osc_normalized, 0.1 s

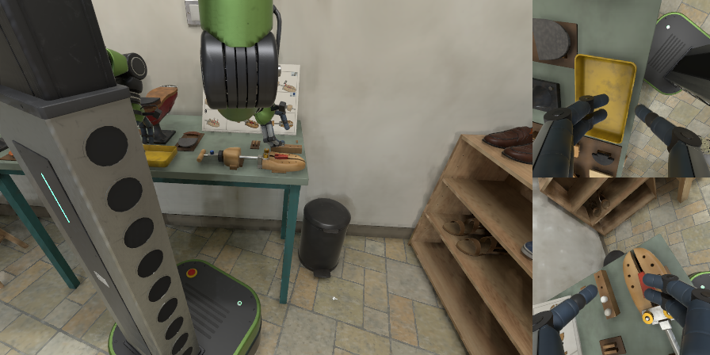R 415 -154 908, 43 -41 -81, -90 -14 -41, 59, tips 0 -40 140, 12 35 137, -12 37 139. L 147 220 882, 15 8 -98, -85 -50 -17, 36, tips 0 27 145, 12 -25 146, -12 -26 146. Base. Camera -292 -503 1265, 72 42 -56, 52 -86 2

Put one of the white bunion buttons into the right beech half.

[0.037, 0.041, -0.001, 0.059, 0.053, -0.060, 0.36, 0.000, 0.017, 0.001, 0.000, -0.019, 0.001, 0.000, -0.019, 0.000, 0.000, 0.000, 0.000, 0.000, 0.000, 0.000, 0.43, 0.000, 0.000, 0.000, 0.000, 0.000, 0.000, 0.000, 0.000, 0.000, 0.000, 0.000, 0.000]
